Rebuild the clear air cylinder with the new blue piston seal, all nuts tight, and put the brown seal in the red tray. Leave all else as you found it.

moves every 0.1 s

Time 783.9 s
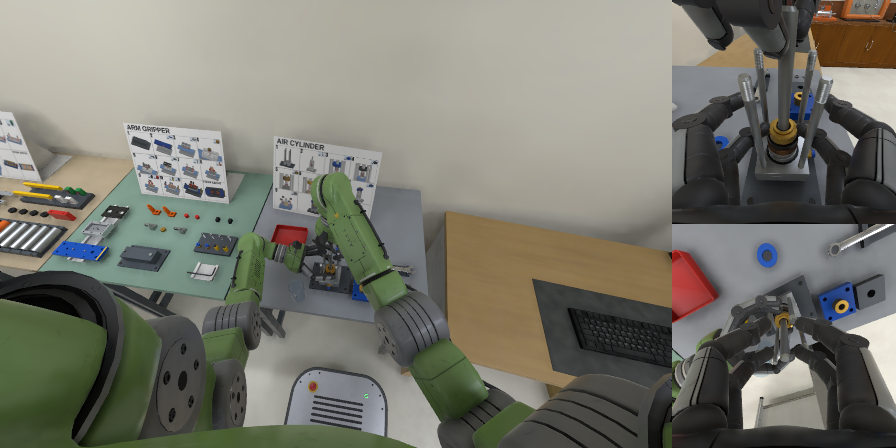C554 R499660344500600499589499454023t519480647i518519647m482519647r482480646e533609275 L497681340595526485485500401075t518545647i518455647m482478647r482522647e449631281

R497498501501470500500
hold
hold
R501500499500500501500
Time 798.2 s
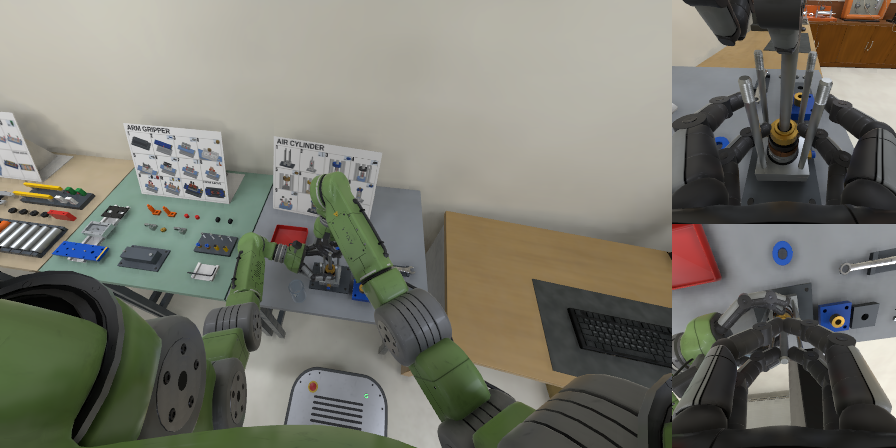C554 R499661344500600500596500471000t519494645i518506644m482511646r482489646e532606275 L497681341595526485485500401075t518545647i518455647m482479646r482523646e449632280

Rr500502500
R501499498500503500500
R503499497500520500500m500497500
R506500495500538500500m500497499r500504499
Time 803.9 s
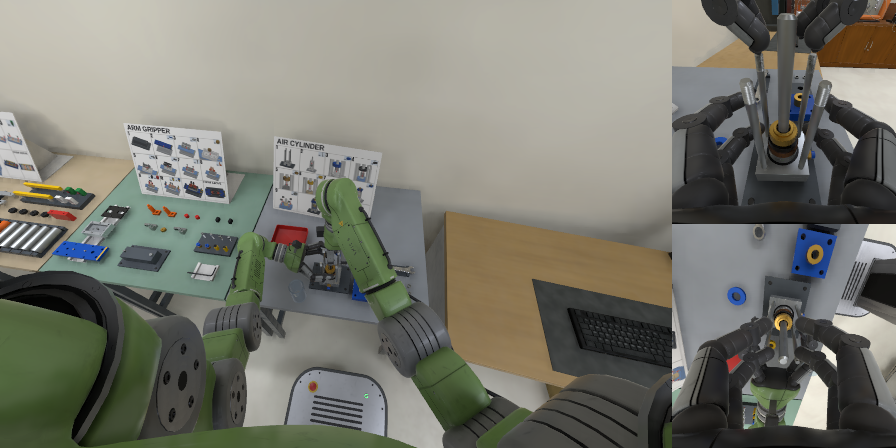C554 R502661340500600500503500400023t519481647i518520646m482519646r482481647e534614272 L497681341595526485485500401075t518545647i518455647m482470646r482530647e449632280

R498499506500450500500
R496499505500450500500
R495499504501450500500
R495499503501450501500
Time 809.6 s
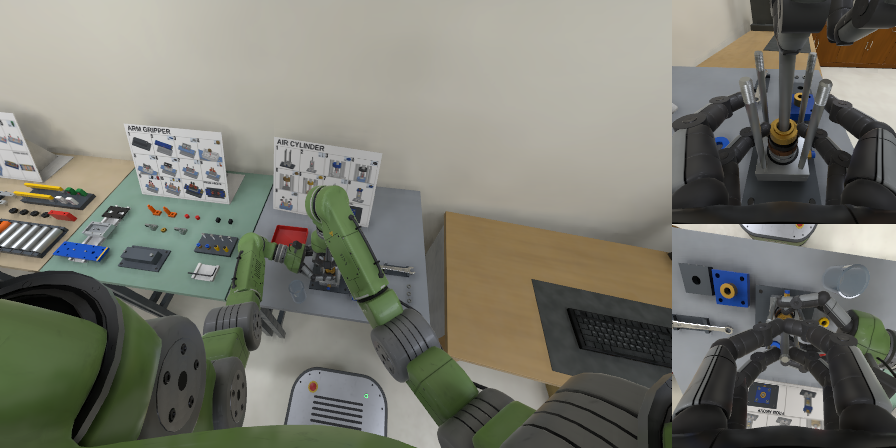C554 R497661336500600500400500501000t518495644i518505643m482512645r482490645e532621271 L497682341595526485485500401075t518545647i518455647m482478647r482522647e449632280

Rt500487503i500514504m500508501r500490501
Rm500509501r500490501
Rm500505501r500495501
Rm500501500r500499500
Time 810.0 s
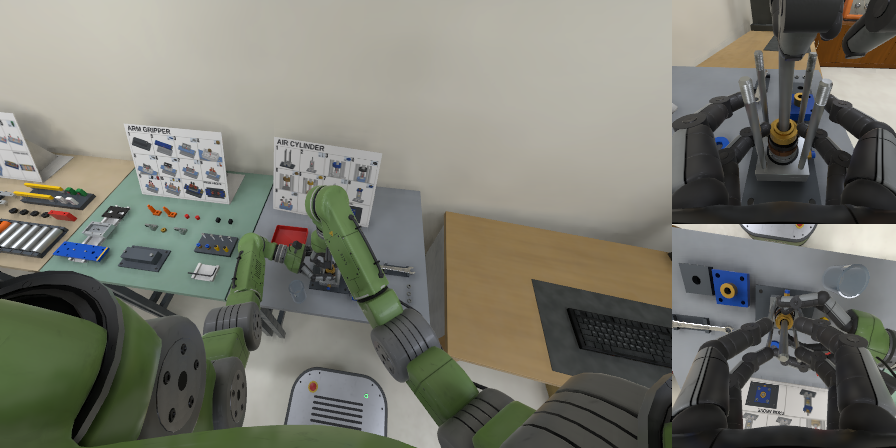C554 R497661336500600500400500501020t518482647i518518647m482520646r482480646e532621271 L497682341595526485485499401075t518545647i518455647m482478646r482522647e449632280

R502499499500497500500r500501500
R504499499500481500500m500499500
R507499500500463500500
R508500501500452501500
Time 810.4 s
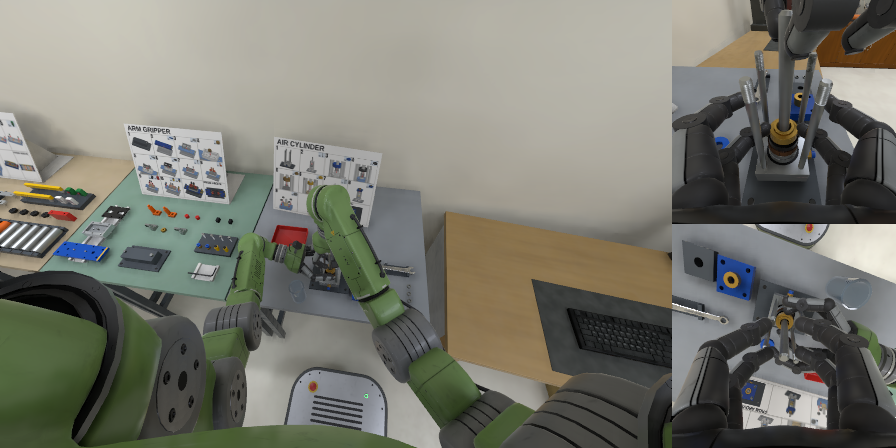C554 R498661336500600499403500475022t518481647i518519647m482520646r482480647e533620271 L497682341595526485485500401075t518545647i518455647m482478646r482522647e449632280

R508500502500450501500
R507499503500450500500
R506499504501450500500
R504499505501450500500 L500499499
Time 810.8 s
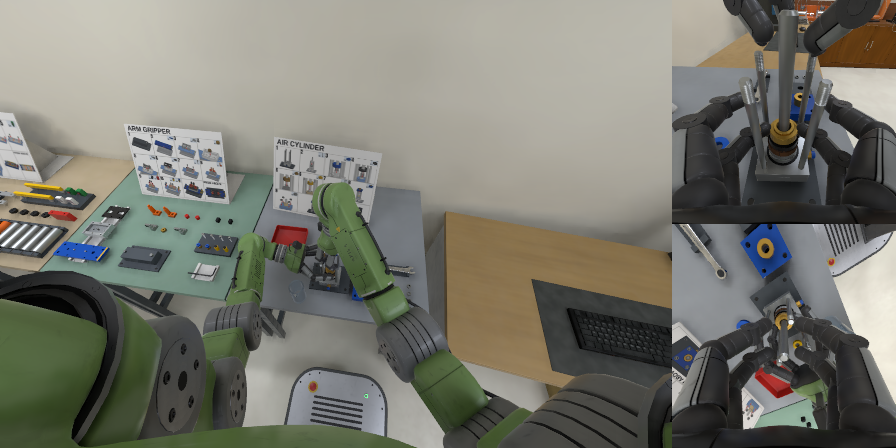C554 R501661338500600499444500417022t518481647i518519647m482519646r482480647e534617271 L497682341595526485485500401075t518545647i518455647m482478646r482522647e449632281

R503500506501450500500
R502499506500451500500
R501499506500451500500
R500498506500450500500
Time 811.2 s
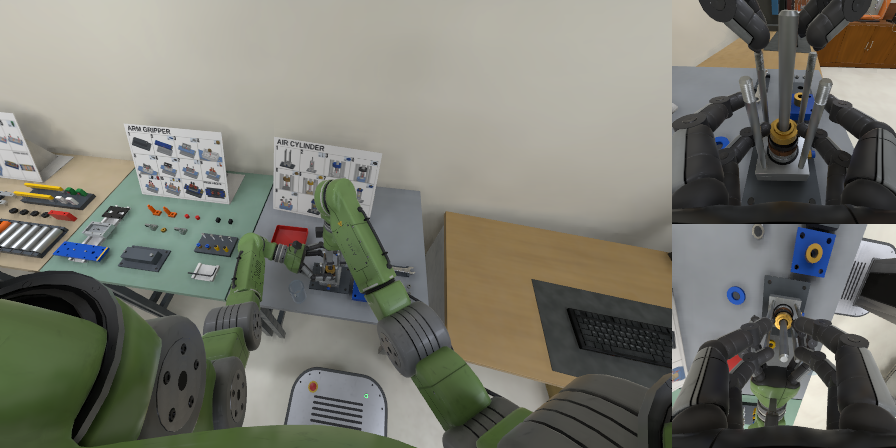C554 R501661341500600499512499401022t518481647i518519647m482519646r482480647e534613272 L497682341595526485485500401075t518545647i518455647m482478646r482522647e449632281

R499499506501450500500e498487505 Le500501501
R497499505501450501500
R496499504501450501500
R495499503500450500500
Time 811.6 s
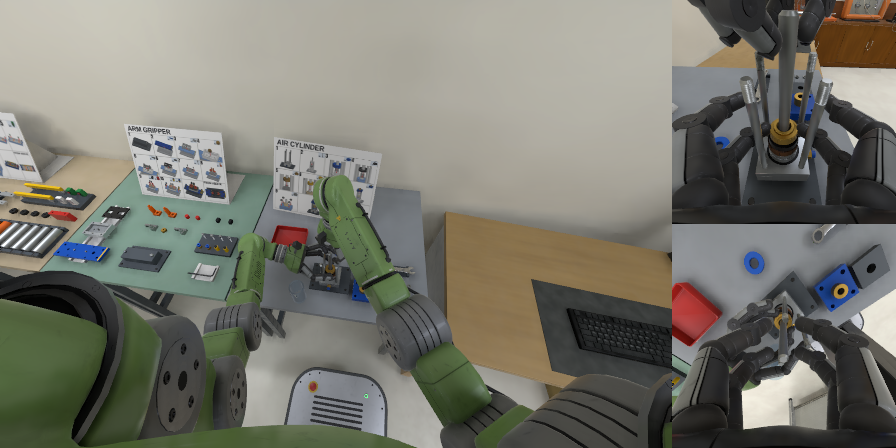C554 R500662343500600500574500433022t518481647i518519647m482519646r482480647e533609274 L497682341595526485485500401075t518545647i518455647m482478646r482522647e449633280

R495498503501454500500
R497499501500471500500
R499499499500489500500
hold
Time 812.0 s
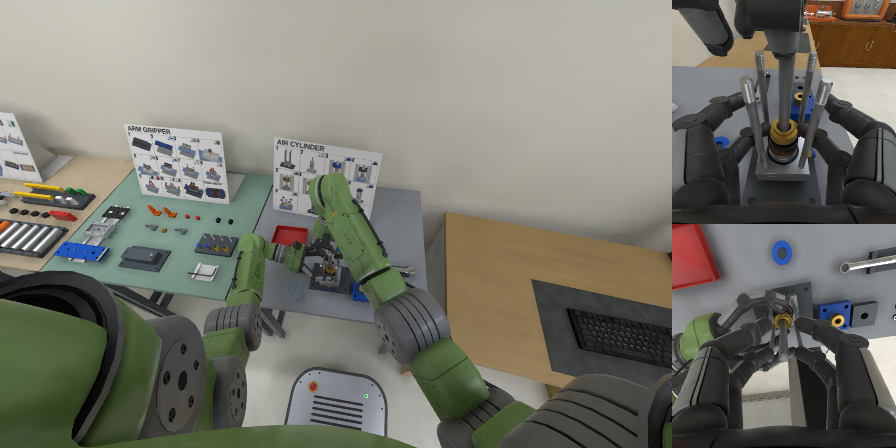C554 R498661344501600500596499471022t518481647i518519647m482519646r482480647e532606275 L497682341595526485485500401075t518545647i518455647m482478646r482522647e449633280

R501499498501500501500
R501499499
hold
Rt500503500i500497500m500497500r500503500
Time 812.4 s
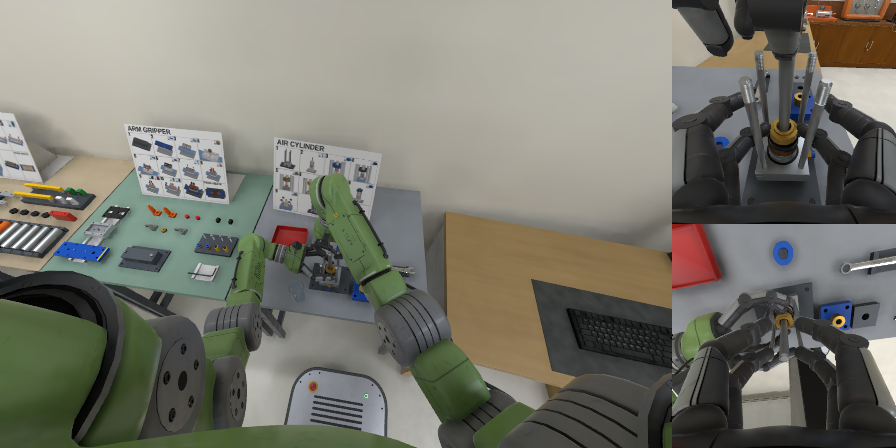C554 R498661344500600500596500471022t518481647i518519647m482519646r482480647e532606275 L497682341595526485485500401075t518545647i518455647m482478646r482522647e449633280

Rt500505500i500495500m500495500r500505500
Rt500505500i500495500r500505500
Rt500505500i500495500m500495500r500505500
Rt500504500i500495500m500495500r500505500
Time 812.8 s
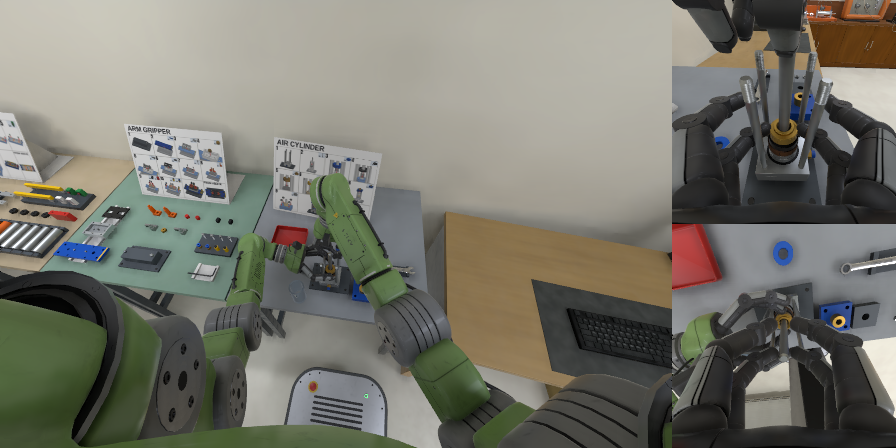C554 R498661344500600500596500471010t518487647i518514647m482514647r482486647e533606275 L497682341595526485485500401075t518545647i518455647m482478646r482522647e449633280

Rt500504498i500494498m500495498r500506498
Rt500513494i500481491m500482491r500519491
Rt500521489i500471483m500470483r500530483
Rt500520489i500472482m500467480r500533480
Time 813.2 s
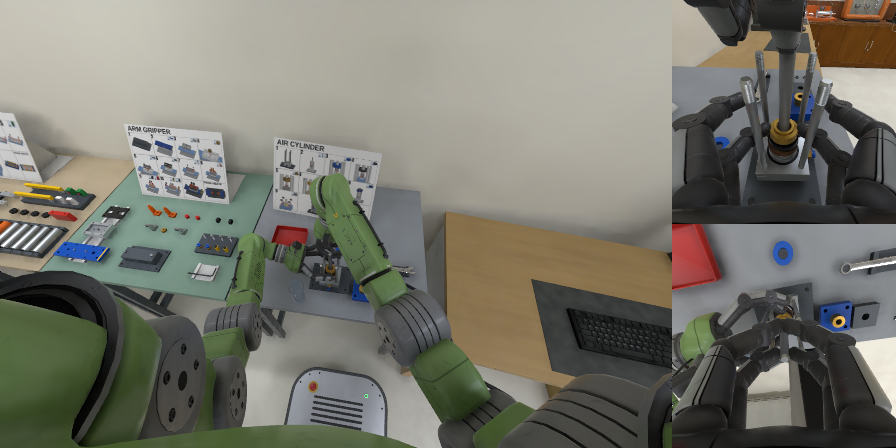C554 R498661344500600500596500471000t518495644i518504643m482511645r482489645e532606275 L497682341595526485485500401075t518545647i518455647m482478646r482522647e449633280

Ri500475484m500468481r500532481
Rt500516491i500477486m500470483r500530483
Rt500515492i500478487m500472485r500528484
R502499498500503500500t500514492i500480488m500474485r500527485
R504499497500520500500t500513493i500481489m500475486r500526486
R506499496500538500500t500512493i500482490m500475487r500525487
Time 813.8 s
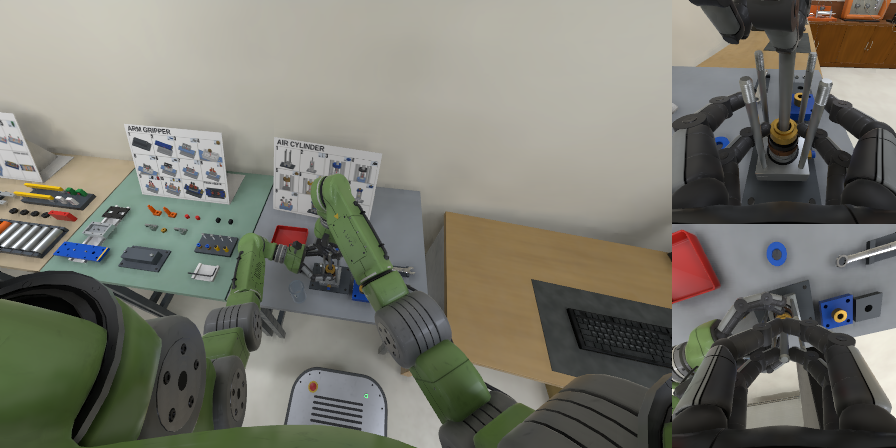C554 R499661344500600501589500454000t518494644i518505643m482511645r482489645e533607275 L497682341595526485485500401075t518545647i518455647m482478646r482522647e449633280

R507499494500548500500m500476487r500524487
R507499493499550500500
R505499493499550500500
R504499492500550500500t500513493i500481489m500475486r500525486
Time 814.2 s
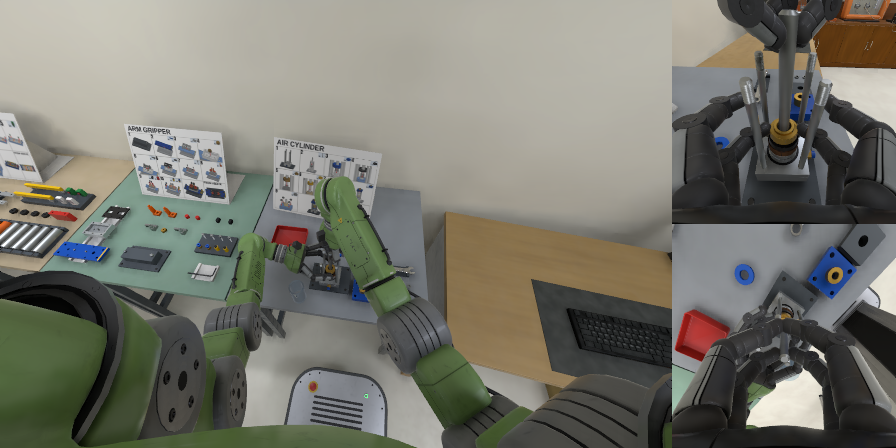C554 R501661342500600500545500411000t518494644i518505643m482511645r482489645e534611273 L497682341595526485485500401075t518545647i518455647m482478646r482522647e449633280

R502499491500549500500m500474486r500526486
R501499491500550500500i500480489
R500499491500550500500
R499499492499550500500i500481489
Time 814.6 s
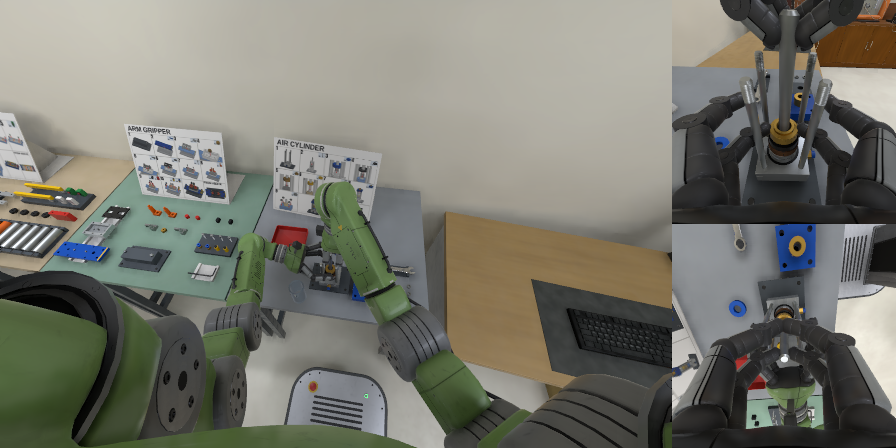C554 R501662339500600500467500405000t518494644i518504643m482511645r482489645e535616271 L497682341595526485485500401075t518545647i518455647m482478646r482522647e449633280

R497499492499549500500r500525486
R496499493500550500500m500475486 L501498499
R495499494500550500500m500475487r500525487
R494499495500550500500
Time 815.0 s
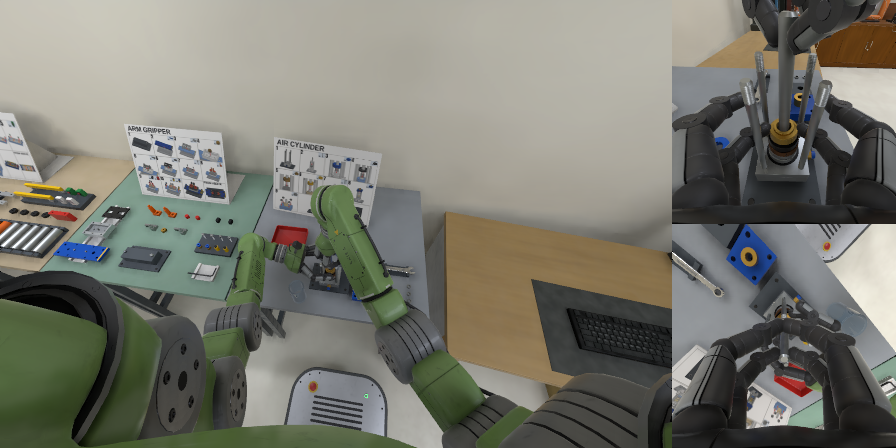C554 R499661336500600500413500450000t518494644i518504643m482511645r482489645e534619270 L497682341595526485485500401075t518545647i518455647m482478646r482522647e449633280

R494499496500550500500
R494499497500547500500
R496499498500530501500
R499499498i500482490
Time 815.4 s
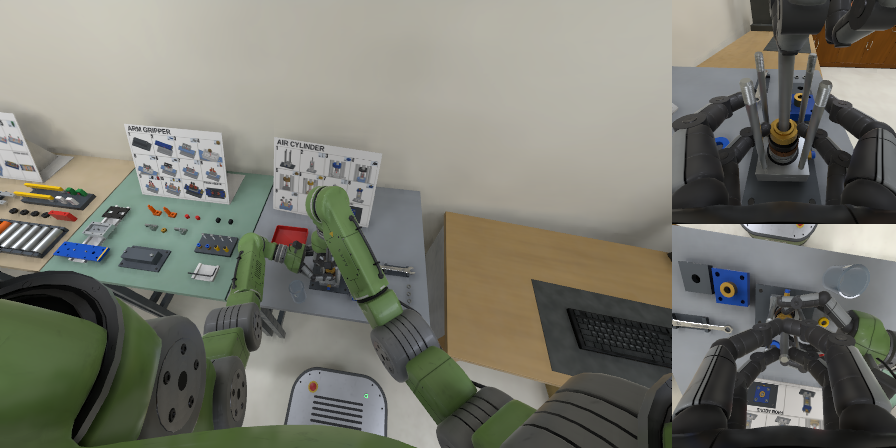C554 R497661336500600500400500501000t518494644i518504643m482511645r482489646e533622271 L497682341595526485485500401075t518545647i518455647m482478646r482522647e449633280

R501499498500502500500
Rt500512494m500476487
hold
Rr500524487
Rt500506496i500489494m500483492r500517492
Rt500495500i500504500m500497498r500503498
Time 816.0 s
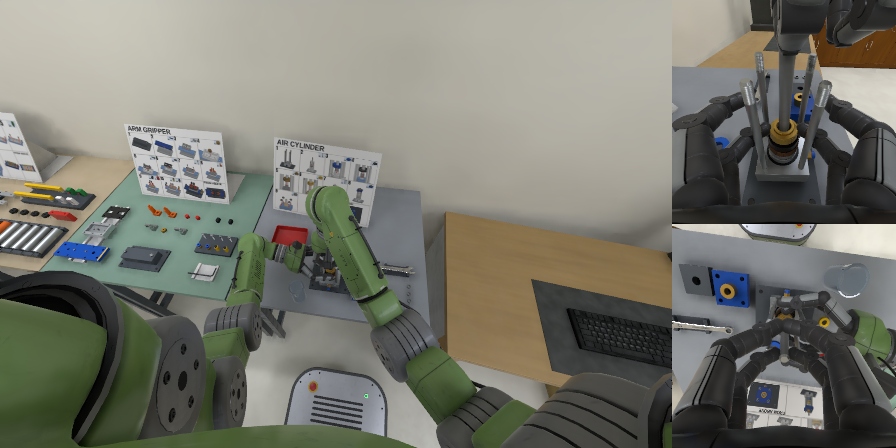C554 R497661336500600500400500501000t518493644i518504643m482511645r482489646e532622271 L497682341595526485485500401075t518545647i518455647m482478646r482522647e449633280

Rt500488502i500514503m500507501r500493501
Rt500488502i500515503m500509501r500491501
Rm500509501r500491501
Rm500505501r500495501
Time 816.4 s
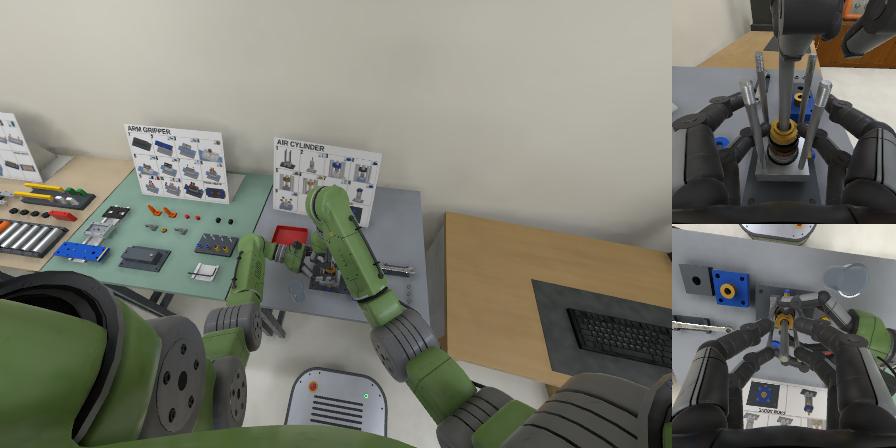C554 R497661336500600500400500501021t518481646i518518646m482520646r482480647e532622271 L497682341595526485485500401075t518545647i518455647m482478646r482522647e449633280

Rt500499501m500501500r500499500
R502500499500497500500r500501500
R504500499500480500500
R507499500500462500500
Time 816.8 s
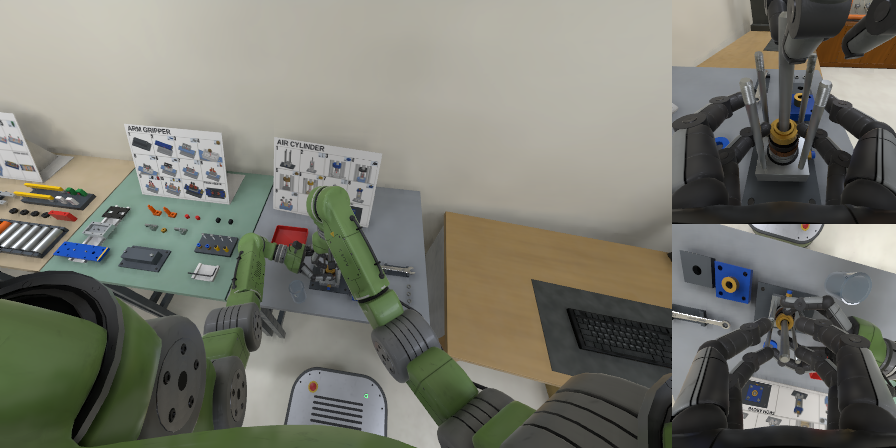C554 R498662336500600500400500491023t518480647i518519646m482520646r482480647e533622271 L497682341595526485485500401075t518545647i518455647m482478646r482522647e449633280

R508499501500452500500
R508499502500450500500
R507499504500450500500
R506499505500450501500
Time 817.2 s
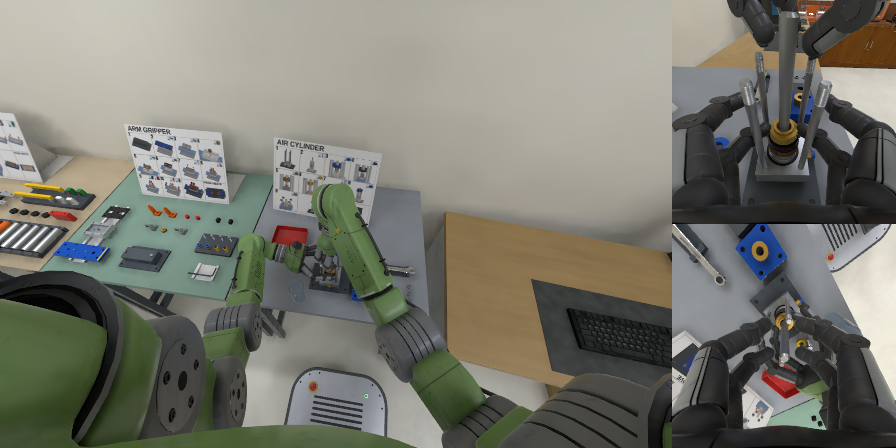C554 R501661337500600499437500423023t518480647i518519646m482520646r482480647e534619271 L497682341595526485485500401075t518545647i518455647m482478646r482522647e449633280

R504499505500450501500
R503499506501450500500
R502499506501450500500
R501499506501451500500
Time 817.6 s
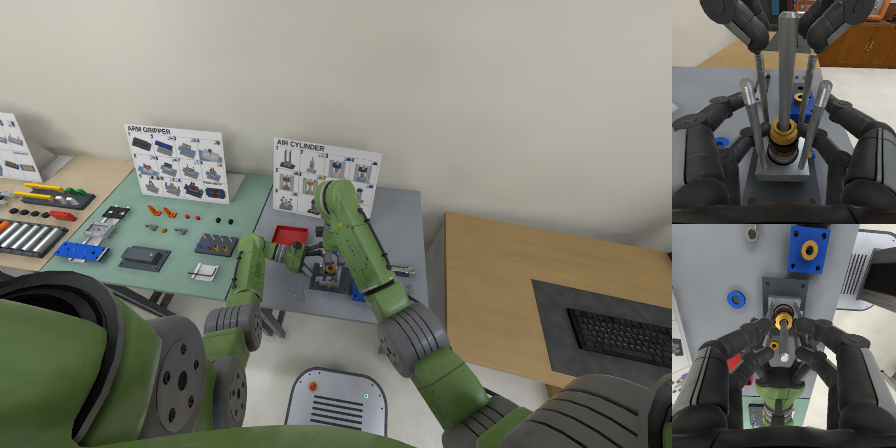C554 R502662340500600499503499400023t518480647i518519646m482520646r482480647e534615272 L497682341595526485485500401075t518545647i518455647m482478646r482522647e449633280

R500499506501451500500
R499499505500450500500
R497499505500450500500
R496499505501450500500
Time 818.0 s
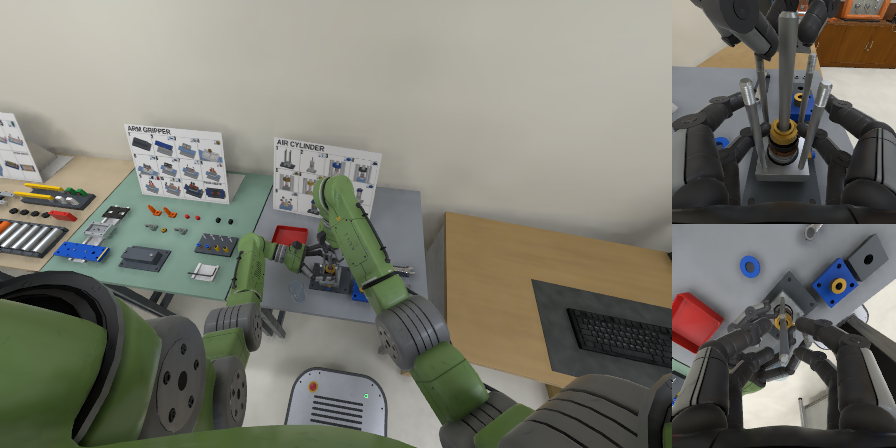C554 R500661343501600500568499426023t518480647i518519646m482520646r482480647e533611274 L497682341595526485485500401075t518545647i518455647m482478646r482522647e449633280

R495499503501450501500
R495499501500454501500
R497499500500470500500
R499499500
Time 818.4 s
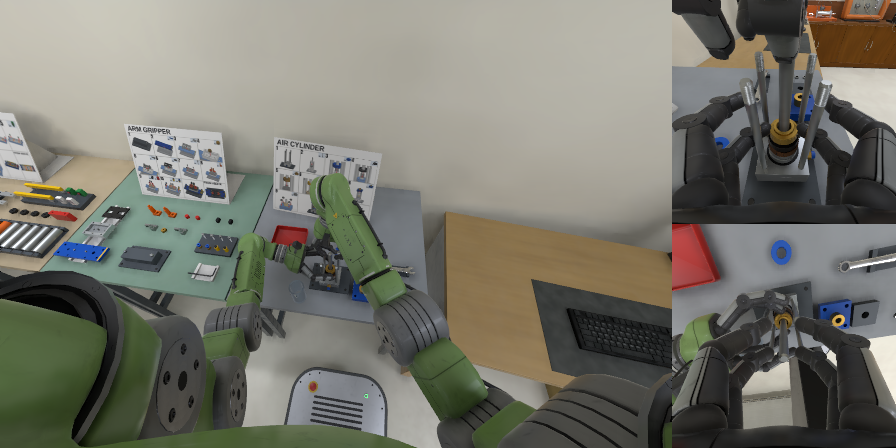C554 R499662344500600500596499471023t518480647i518519646m482520646r482480647e532608275 L497682341595526485485500401075t518545647i518455647m482478646r482522647e449633280

hold
hold
Lm500492500r500508500
Lm500489500r500511500
Lm500489500
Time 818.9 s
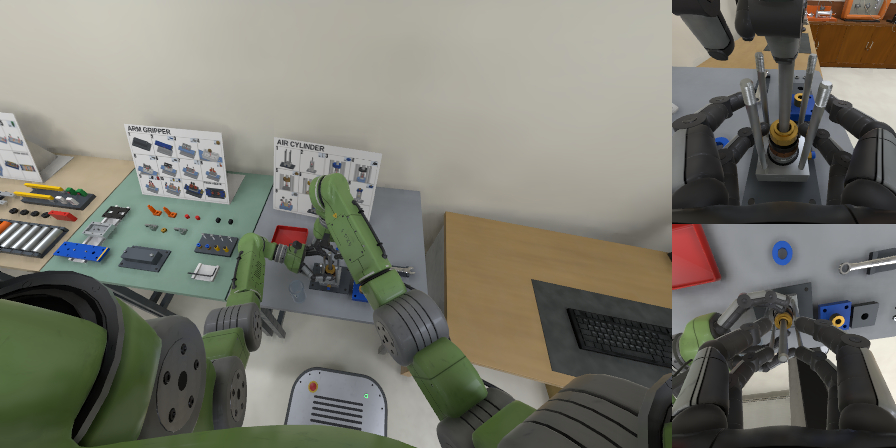C554 R498661344500600500596500471023t518480647i518519646m482520646r482480647e532608275 L497682341595526485485500401075t518545647i518455647m482474646r482527647e449633280

hold
Lm500499500r500500499
Lm500502500r500498500
Lm500503500r500497500
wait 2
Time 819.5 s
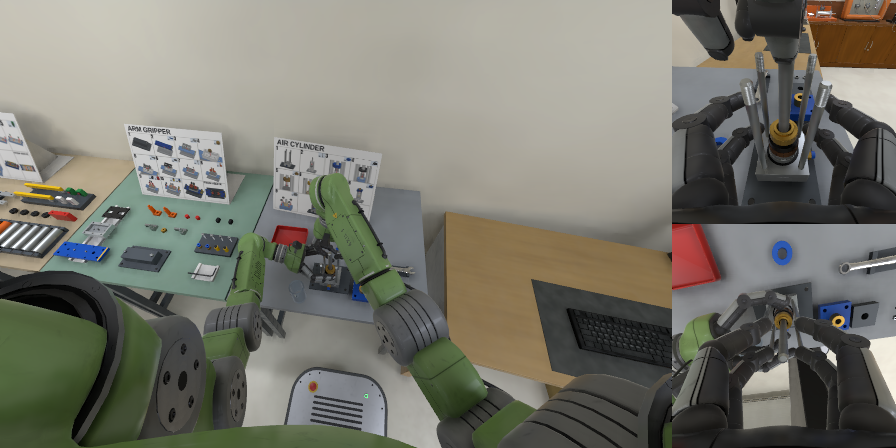C554 R498661344500600500596500471023t518480647i518519646m482520646r482480647e532608276 L497682341595526485485500401075t518545647i518455647m482470646r482530646e449633280

L501500499
L501501499
hold
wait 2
Lm500509500r500492500
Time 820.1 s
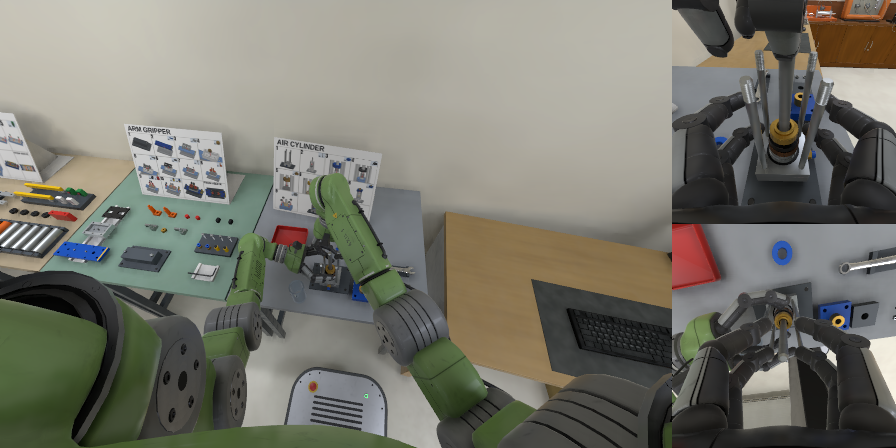C554 R498661344500600500596500471023t518480647i518519646m482520646r482480647e532608276 L497682341595526485485500401075t518545647i518455647m482470646r482529646e449633281

hold
Lm500507500
hold
Lm500503500r500496500
Lm500504500r500494500
Lm500505499r500493499
Lm500506499r500492498
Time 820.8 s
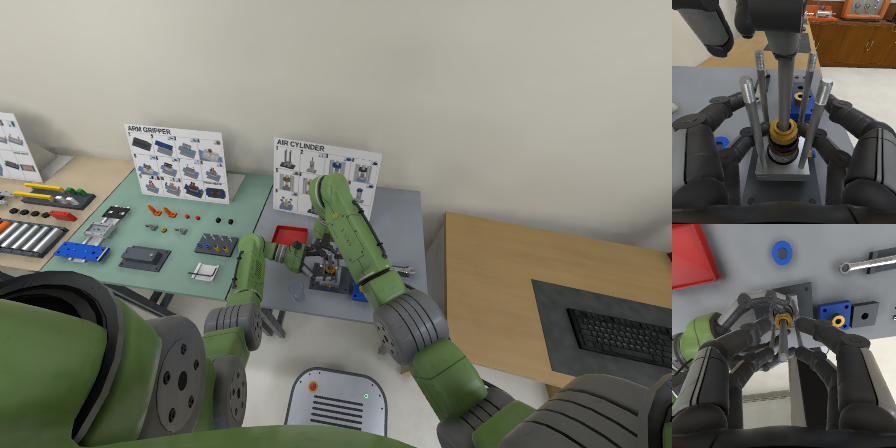C554 R499661344500600500596500471023t518480647i518519646m482520646r482480647e532608276 L497682341595526485485500401075t518545647i518455647m482478647r482522647e449633281

Lm500507498r500491497
Lm500508498
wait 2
Rt500506500i500496500m500495500r500505500
L501498499
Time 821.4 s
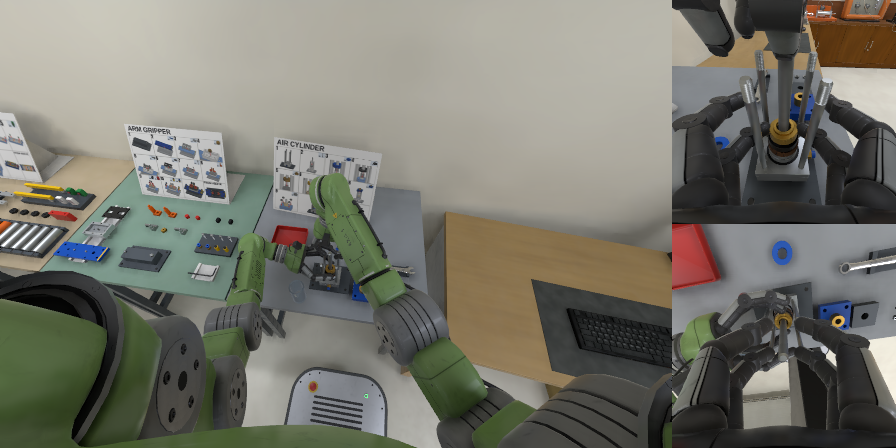C554 R499661344500600500596500471021t518482647i518519646m482519646r482481647e532608276 L497682341595526485485500401075t518545647i518455647m482478647r482522647e449633281

Rt500506500r500505500
Rt500505500i500496500m500495500r500506500
Ri500496500m500495500
R502499498500503500500i500496500
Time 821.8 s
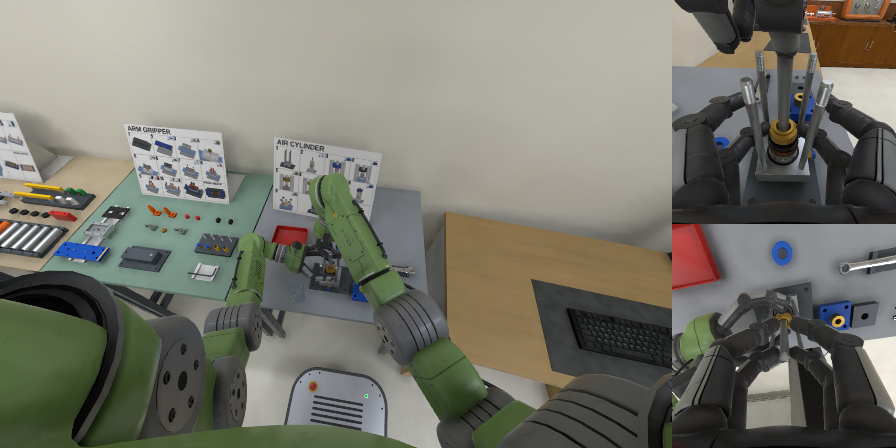C554 R498661344500600500596500471009t518489647i518514646m482513647r482487647e532608275 L497682341595526485485499401075t518545647i518455647m482478647r482522647e449633280

R504499497500519500500t500502499i500498500m500498499r500503499
R506500496500538500500t500500499i500498501m500497500r500502500
R507500495500548500500i500498500r500503499
R506499494500550500500t500499500m500497500
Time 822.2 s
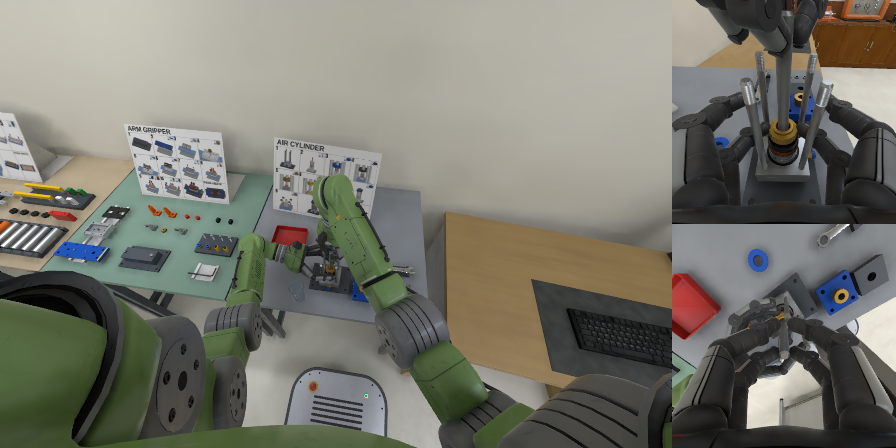C554 R501661343500600500567500426005t518490646i518511647m482512647r482488647e533610275 L497682341595526485485500401075t518545647i518455647m482478647r482521647e449633280

R505499492500549500500i500499500
R504499492500549500500m500497499r500503499
R503500491500550500500
R502500491500550500500
